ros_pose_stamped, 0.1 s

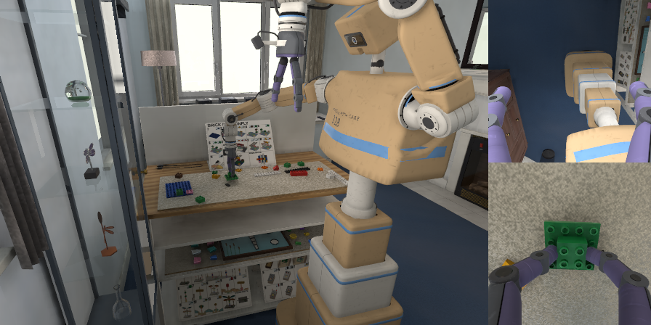R 396 -546 64, 0 0 -100, -6 100 0, 26, tips 0 -19 147, 0 23 148. L 397 182 546, 4 0 -100, 0 -100 0, 126, tips 0 75 146, 0 -74 147. Base. Camera 646 805 641, -22 -91 -35, -97 23 -1
right_pose: {position: {x: 0.3965, y: -0.5462, z: 0.0636}, orientation: {x: -0.028, y: 1.000, z: -0.001, w: 0.000}}
right_gripper: {position: 0.0258}
right_thumb: {thumb_x: 0.0000, thumb_y: -0.0193, thumb_z: 0.1471}
right_index: {index_x: 0.0000, index_y: 0.0231, index_z: 0.1477}
left_pose: {position: {x: 0.3970, y: 0.1820, z: 0.5456}, orientation: {x: -1.000, y: 0.000, z: -0.022, w: 0.000}}
left_gripper: {position: 0.1261}
left_thumb: {thumb_x: 0.0000, thumb_y: 0.0745, thumb_z: 0.1460}
left_index: {index_x: 0.0000, index_y: -0.0741, index_z: 0.1465}
base: {forward: 0.0000, left: 0.0000, turn_left: 0.000}

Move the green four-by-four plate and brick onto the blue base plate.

right_pose: {position: {x: 0.3966, y: -0.5461, z: 0.0636}, orientation: {x: -0.028, y: 1.000, z: -0.001, w: 0.000}}
right_gripper: {position: 0.0104}
right_thumb: {thumb_x: 0.0000, thumb_y: -0.0071, thumb_z: 0.1427}
right_index: {index_x: 0.0000, index_y: 0.0030, index_z: 0.1410}
left_pose: {position: {x: 0.3971, y: 0.1821, z: 0.5455}, orientation: {x: -1.000, y: 0.000, z: -0.022, w: 0.000}}
base: {forward: 0.0401, left: 0.0001, turn_left: 0.000}
